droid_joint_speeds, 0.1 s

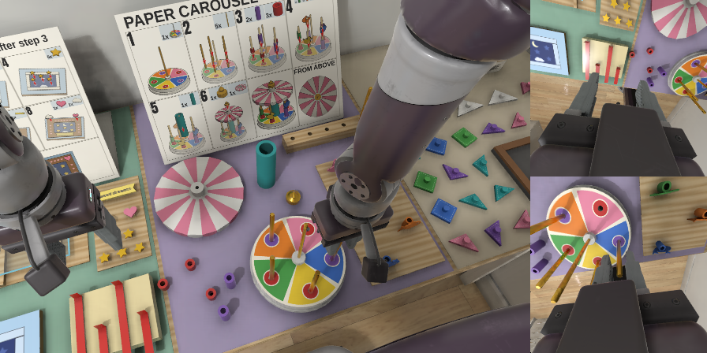R joints -25 28 62 86 -4 4 29, 317 -69 913, 0 -1 -100, 0 -100 1, 24. L joints 15 31 22 113 1 14 -16, 380 274 1023, 0 -1 -100, 0 -100 1, 60. Torso joints 876. Base. Camera 149 109 1469, 49 -16 -86, -31 -95 0

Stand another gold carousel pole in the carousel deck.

[0.00, 0.01, -0.01, 0.01, 0.04, 0.00, -0.04, 0.66, 0.00, 0.00, 0.00, 0.00, 0.00, 0.00, 0.00, 0.36, 0.000, 0.000, 0.000, 0.00]
